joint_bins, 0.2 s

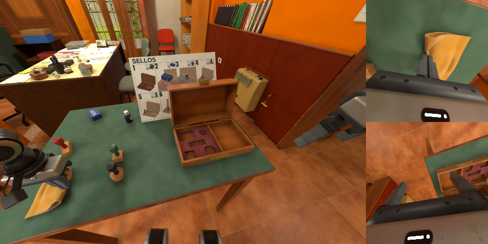R joints 101 90 -76 133 -79 98 -146, 314 -330 201, 20 4 -98, -18 98 1, 110. L joints 50 100 -73 131 80 -69 49, 264 385 14, 0 0 -100, -26 97 0, 2. Torso joints 330. Base. Camera 123 1 429, 73 2 -68, 2 -100 0

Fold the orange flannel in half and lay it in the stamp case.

128 128 128 128 128 128 128 255 128 128 128 127 128 126 127 0 128 128 128 128
